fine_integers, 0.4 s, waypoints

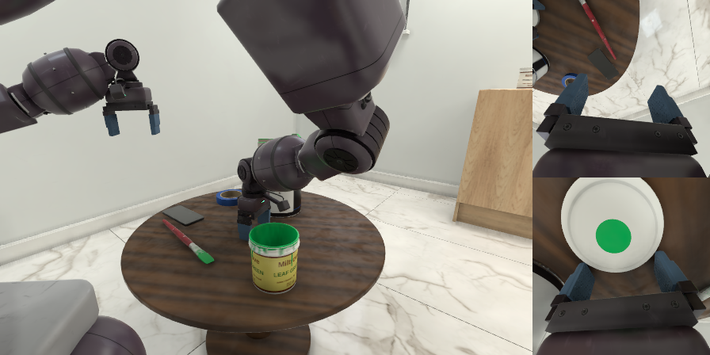R 646 -283 438, 0 0 -100, -87 50 0, 94. L 657 19 725, 0 -1 -100, 0 100 -1, 94. Camera -69 -290 816, 95 -4 -30, -4 -100 -2
64619,-28348,43830,-15682,27206,20,9395,65712,1874,72472,-17,-31401,89,9400

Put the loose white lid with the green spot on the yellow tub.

60437,-35300,43621,-14364,27934,6,9389,65733,1860,72482,-16,-31405,78,9400
